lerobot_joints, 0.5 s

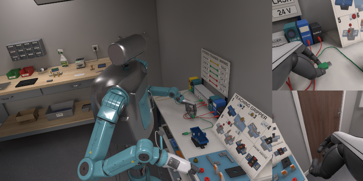R joints -19 42 34 134 56 -63 60, 399 -361 262, 39 60 -70, 84 -54 0, 12, tips 17 28 106, 18 66 108, 6 43 74. L joints -20 32 3 119 26 -47 52, 382 297 53, 22 -46 -86, -89 -45 2, 4, tips 17 -33 124, 16 -59 126, 7 -45 62. Torso joints 421. Base. Camera 425 -960 933, -30 84 -45, 95 28 -13
{"right_j1.pos": -19.2, "right_j2.pos": 41.6, "right_j3.pos": 33.6, "right_j4.pos": 133.9, "right_j5.pos": 56.1, "right_j6.pos": -63.5, "right_j7.pos": 59.6, "right_grip.pos": 12, "right_thumb_x.pos": 16.9, "right_thumb_y.pos": 28.1, "right_thumb_z.pos": 106.0, "right_index_x.pos": 17.6, "right_index_y.pos": 65.7, "right_index_z.pos": 108.0, "right_middle_x.pos": 6.5, "right_middle_y.pos": 43.5, "right_middle_z.pos": 74.3, "left_j1.pos": -20.0, "left_j2.pos": 31.7, "left_j3.pos": 2.6, "left_j4.pos": 118.9, "left_j5.pos": 25.5, "left_j6.pos": -47.4, "left_j7.pos": 51.9, "left_grip.pos": 4, "left_thumb_x.pos": 16.5, "left_thumb_y.pos": -33.3, "left_thumb_z.pos": 124.4, "left_index_x.pos": 15.6, "left_index_y.pos": -59.2, "left_index_z.pos": 125.5, "left_middle_x.pos": 6.8, "left_middle_y.pos": -44.6, "left_middle_z.pos": 62.5, "t1.pos": 420.6, "forward.pos": 0.0, "left.pos": 0.0, "turn_left.pos": 0.0}

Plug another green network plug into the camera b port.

{"right_j1.pos": -19.1, "right_j2.pos": 41.6, "right_j3.pos": 33.5, "right_j4.pos": 133.8, "right_j5.pos": 56.1, "right_j6.pos": -63.5, "right_j7.pos": 59.6, "right_grip.pos": 12, "right_thumb_x.pos": 16.6, "right_thumb_y.pos": 27.3, "right_thumb_z.pos": 106.0, "right_index_x.pos": 17.6, "right_index_y.pos": 65.6, "right_index_z.pos": 108.0, "right_middle_x.pos": 6.5, "right_middle_y.pos": 43.6, "right_middle_z.pos": 73.8, "left_j1.pos": -16.7, "left_j2.pos": 14.6, "left_j3.pos": 6.6, "left_j4.pos": 120.8, "left_j5.pos": 2.8, "left_j6.pos": -58.0, "left_j7.pos": 63.7, "left_grip.pos": 0, "left_thumb_x.pos": 17.8, "left_thumb_y.pos": -48.1, "left_thumb_z.pos": 119.4, "left_index_x.pos": 18.4, "left_index_y.pos": -43.3, "left_index_z.pos": 119.6, "left_middle_x.pos": 6.8, "left_middle_y.pos": -45.6, "left_middle_z.pos": 62.5, "t1.pos": 420.6, "forward.pos": 0.0, "left.pos": 0.0, "turn_left.pos": 0.0}
